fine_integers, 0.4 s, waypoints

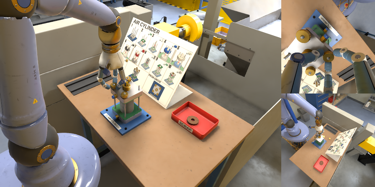R 401 99 163, 0 0 -100, -15 99 0, 27, tips 0 -20 147, 19 11 146, -19 11 147. Base. Camera 1 -407 646, 57 52 -64, 69 -72 3
40145,9855,16280,-2374,31290,-29,2657,0,-2012,14679,1876,1111,14633,-1894,1107,14657,0,0,0

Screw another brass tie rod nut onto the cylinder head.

40151,9863,16271,-657,31375,-33,630,0,-703,14119,429,204,13874,-370,195,13867,2,-1,0
